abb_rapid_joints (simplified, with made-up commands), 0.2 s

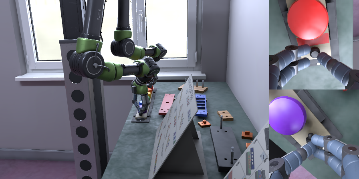R joints -52 -24 108 39 -87 83, 157 -13 52, 1 -1 -100, 82 -57 2, 0, tips 0 -5 144, 12 4 146, -12 5 146. L joints 58 -15 100 -38 -97 -74, 156 474 47, 0 0 -100, -97 26 0, 10, tips 0 14 145, 12 -14 146, -12 -13 146. Torso joints 708. Base. Camera 344 -1293 557, -16 94 -29, 99 15 -5
T_ROB_R: MoveAbsJ [-52.1,-24.4,107.8,39.0,-86.9,83.4], v10, fine, tool0;
T_ROB_R: g_MoveTo 0.0;
T_ROB_R: Set_thumb [0.0,-4.6,144.0];
T_ROB_R: Set_index [11.5,4.5,145.6];
T_ROB_R: Set_middle [-11.5,4.6,145.8];
T_ROB_L: MoveAbsJ [58.4,-15.3,100.2,-38.4,-96.5,-73.8], v10, fine, tool0;
T_ROB_L: g_MoveTo 10.0;
T_ROB_L: Set_thumb [0.0,13.6,145.3];
T_ROB_L: Set_index [11.5,-14.1,146.5];
T_ROB_L: Set_middle [-11.5,-12.9,146.2];
Set_torso [708.2];
Set_base [0.0,0.0,0.0];

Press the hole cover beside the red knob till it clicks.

T_ROB_R: Set_thumb [0.0,-2.2,142.8];
T_ROB_R: Set_index [11.5,1.8,144.5];
T_ROB_R: Set_middle [-11.5,2.6,144.6];
T_ROB_L: g_MoveTo 2.8;
T_ROB_L: Set_thumb [0.0,9.4,145.3];
T_ROB_L: Set_index [11.5,-9.2,146.5];
T_ROB_L: Set_middle [-11.5,-9.1,146.3];
Set_base [0.1,-0.1,0.0];
